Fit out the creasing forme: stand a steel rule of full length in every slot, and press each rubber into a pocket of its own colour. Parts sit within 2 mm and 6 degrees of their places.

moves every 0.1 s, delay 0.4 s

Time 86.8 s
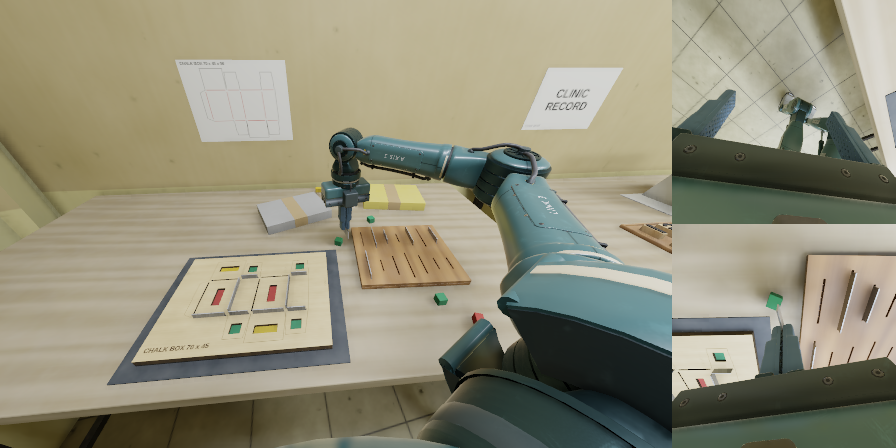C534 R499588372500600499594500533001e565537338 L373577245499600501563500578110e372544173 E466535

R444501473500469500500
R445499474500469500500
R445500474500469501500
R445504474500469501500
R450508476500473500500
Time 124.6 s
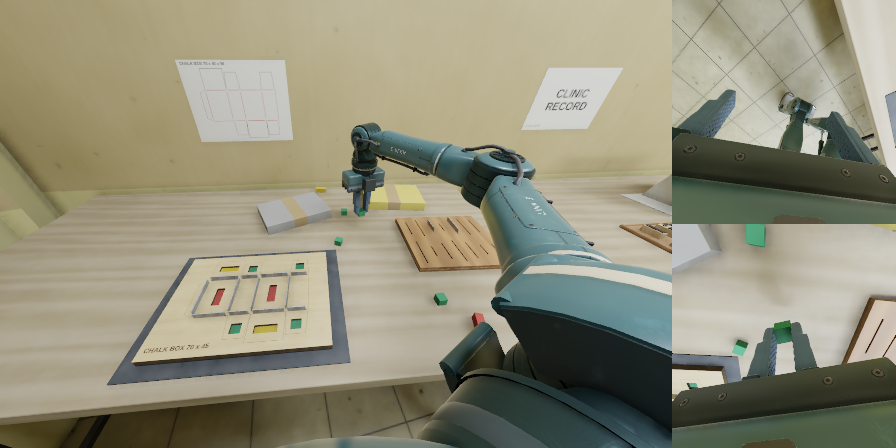C534 R513589394500600500594500534019e563539339 L373577245500600501563500578110e372545174 E466535

R458502455500508500500e481498505
R457505454500508500500
R461507459499508501500
R469508466499507501500
R479509476500505500500
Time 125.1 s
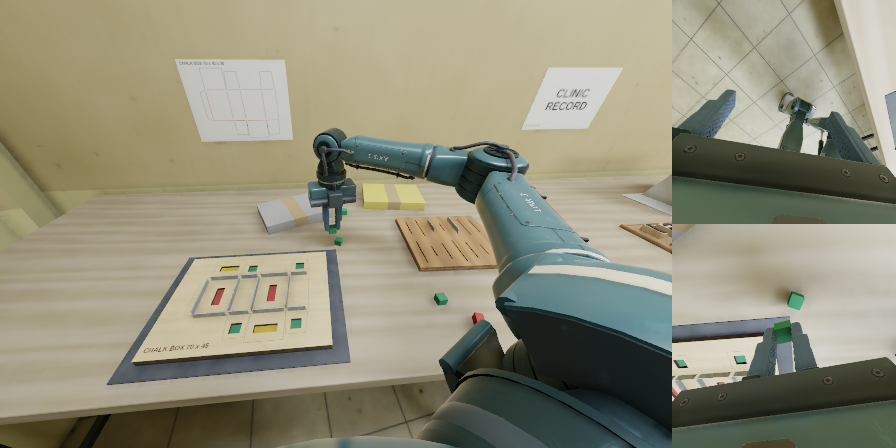C534 R491588370500600500598500520019e560537339 L373577245500600501563500578110e372545174 E466535

R486508484
R492507493500501500500
R497506499
hold
hold
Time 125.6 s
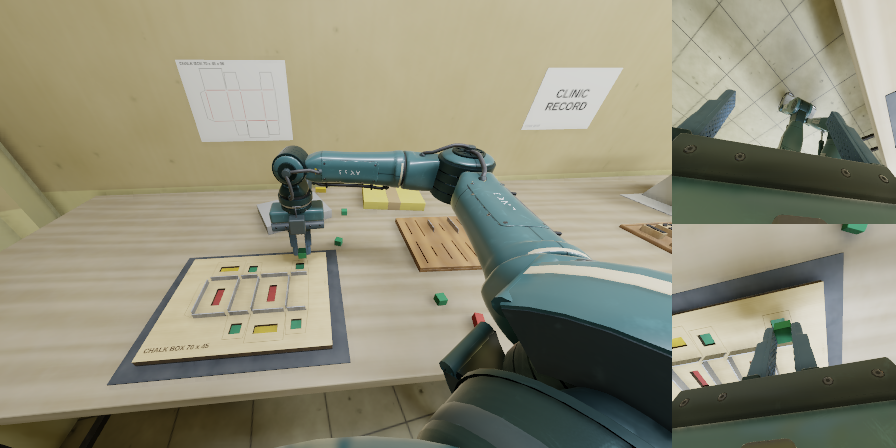C534 R474592352500600500600500509019e549538342 L373577245500600501563500578110e372545174 E466535

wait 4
R501500500
hold
hold
hold
R500504499
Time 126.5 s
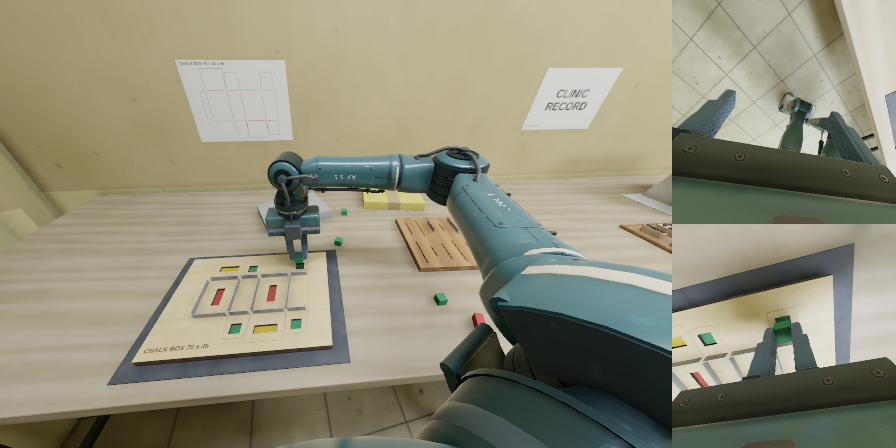C534 R473594351500600500600500508019e548539342 L373577245500600501563500578110e372545174 E466535

R499508498499501500500
R500509499
R500507500
R500505500
R499505500
R499505500
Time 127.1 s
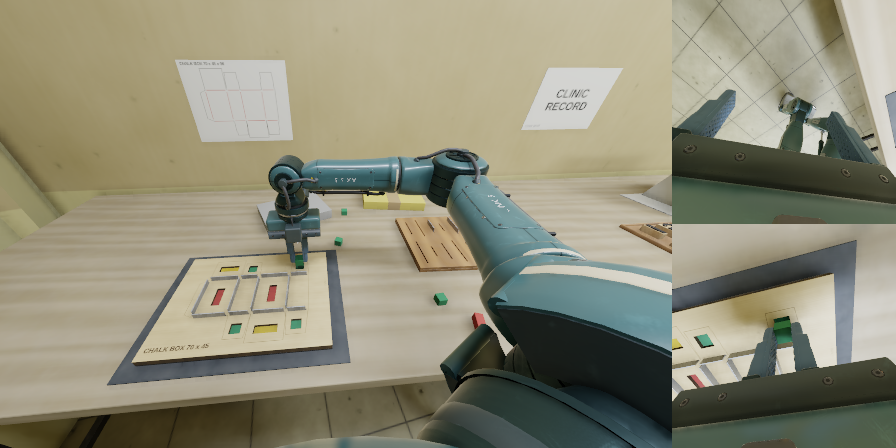C534 R473596351500600499600500507019e548539342 L373577245500600501563500578110e372545174 E466535

R499506501
R500506500
R500506500
R500506500
R500507500
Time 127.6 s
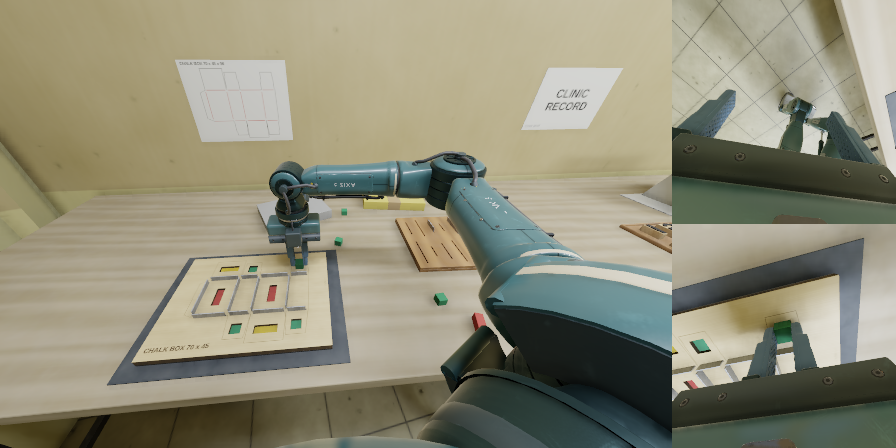C534 R473599351500600499600500507019e547541342 L373577245500600501563500578110e372545174 E466535

R501505500
R501502500
R501502500500500500500
hold
hold
R500500500
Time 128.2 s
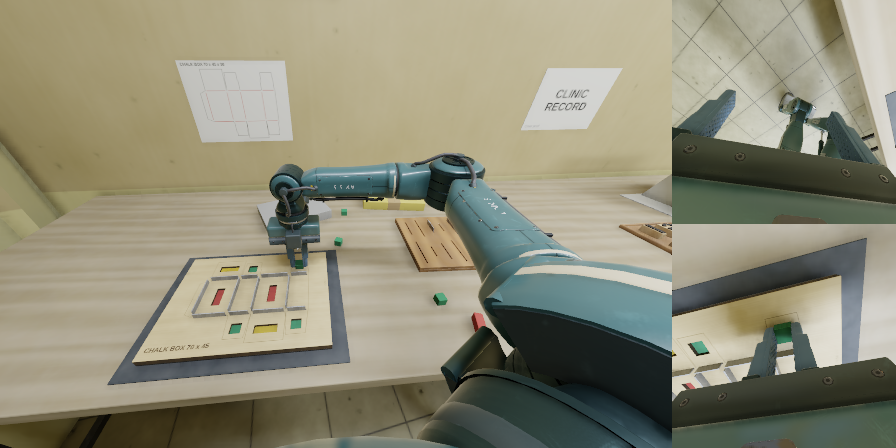C534 R473600351500600499600500507019e547541342 L373577245499600501563500578110e372545174 E466535

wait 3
R500500500500500500515
R500500500500500500510
hold
hold
R500497500
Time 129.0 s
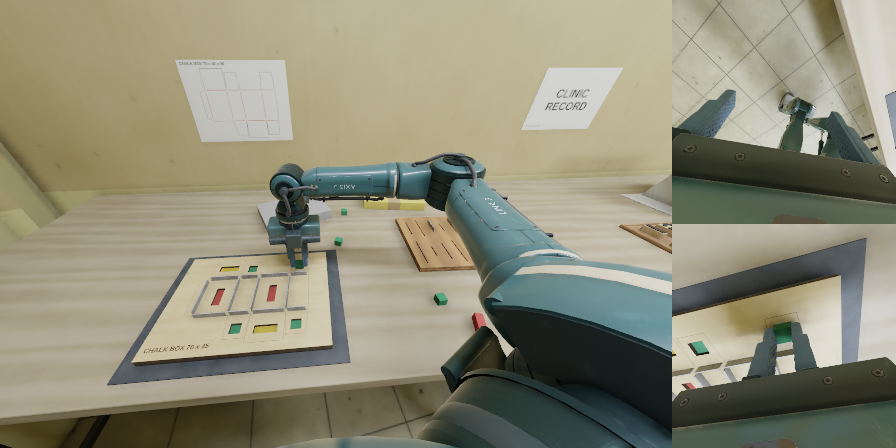C534 R473600351500600499600500507019e547541342 L373577245500600501563500578110e372545174 E466535

R500490499
R503483498500499500507
R509482497500497500500
R518485497500495500500
R532490496500491500500
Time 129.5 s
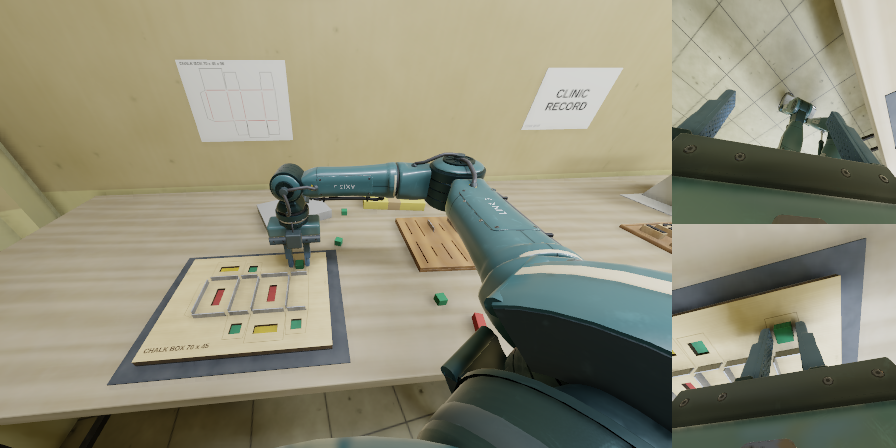C534 R473599351500600499600500507029e547541342 L373577245500600501563500578110e372545174 E466535

R545494494500487500500
R556497492500484500500
R561499491499482500500
R562500491499481500500
R561500491500481500500
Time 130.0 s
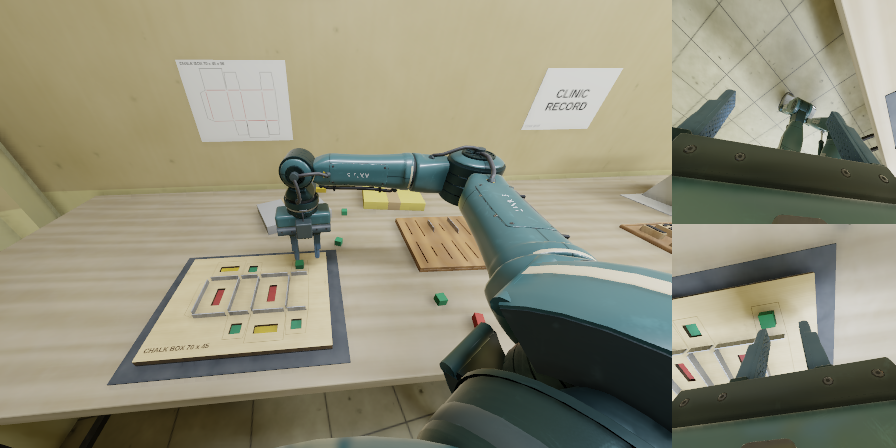C534 R481592349500600500599500515036e556538341 L373577245500600501563500578110e372545174 E466535

R559499490500482499500
R559498489500482499500
R561498489499481499500
R561499489499481500500
R560500491500481500500e535507445
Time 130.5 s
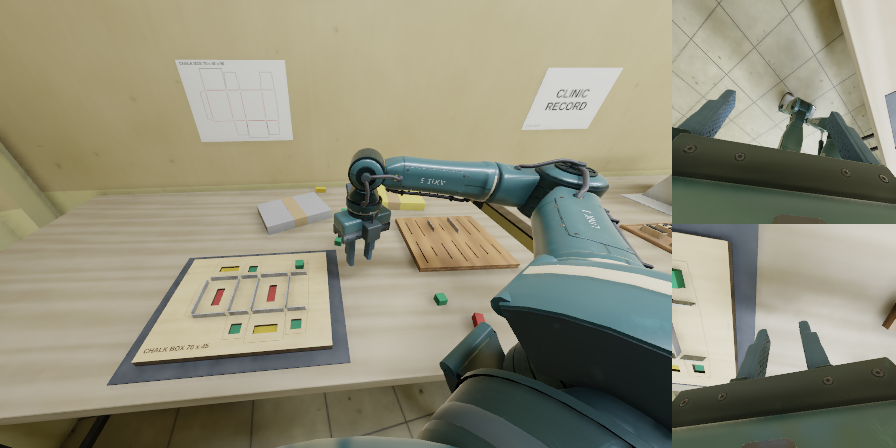C534 R512591344499600500589501546036e586540327 L373577245500600501563500578110e372545174 E466535

R561500493500481499500e528509445
R563501493500481499500e523510443
R564502493500481500500e517508444
R565503491500481499500e511507448
R564502490499481499500e507505453
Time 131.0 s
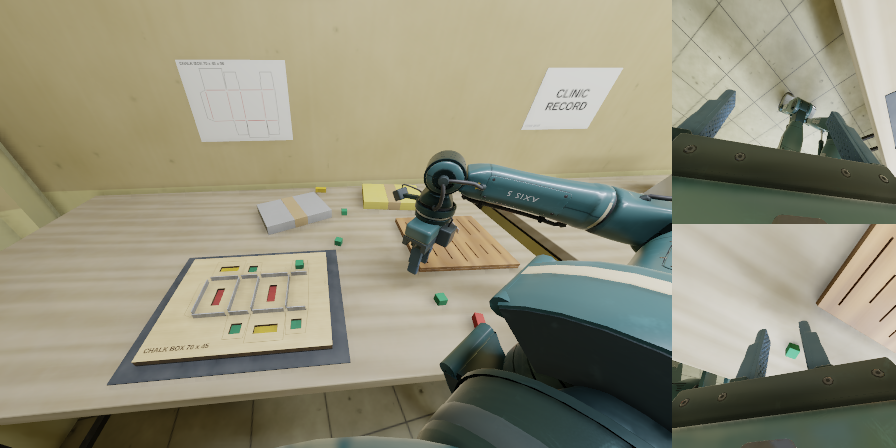C534 R545590339499600500568501573036e609543301 L373577245500600501563500578110e372545174 E466535

R562500490500481499500e504501456
R559499490500482499500e502490462
R551499491500484499500
R541500494500487500500
R530500497500490500500
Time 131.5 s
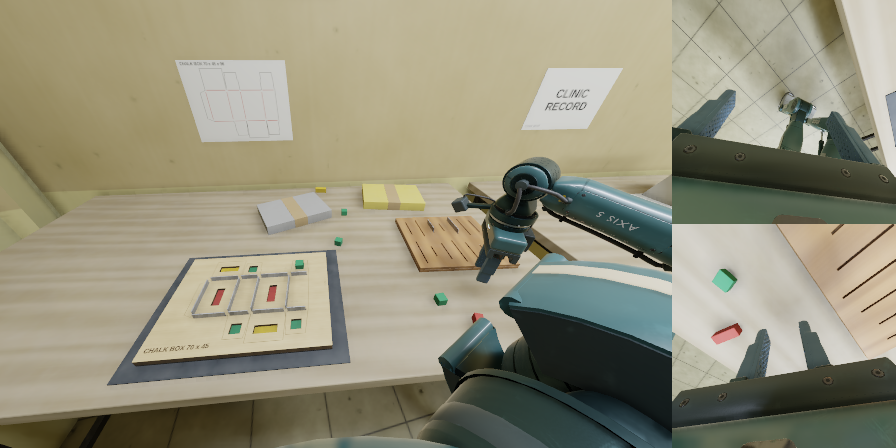C534 R579591334500600499539501592036e617547272 L373577245500600501563500578110e372545174 E466535

R518500499500494499500
R508500500
R502500501
hold
hold
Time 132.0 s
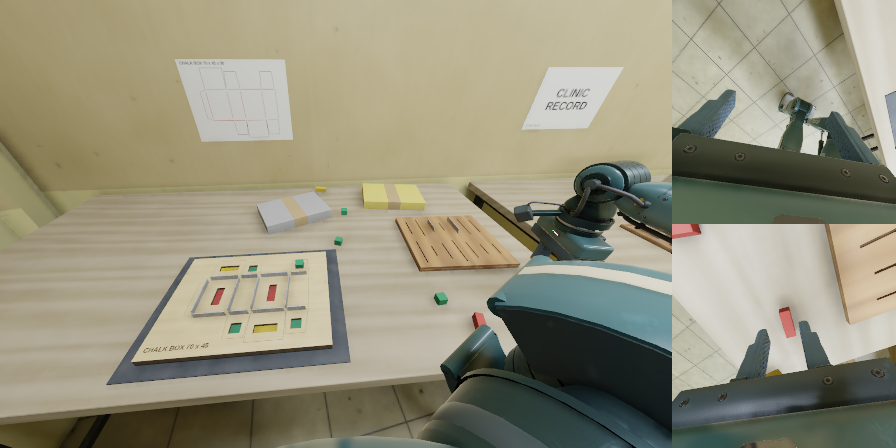C534 R604590330500600499514501599036e617544257 L373577245500600501563500578110e372545174 E466535

hold
R500506500
R500513500500499500500
R500518500
R499519501e500505499
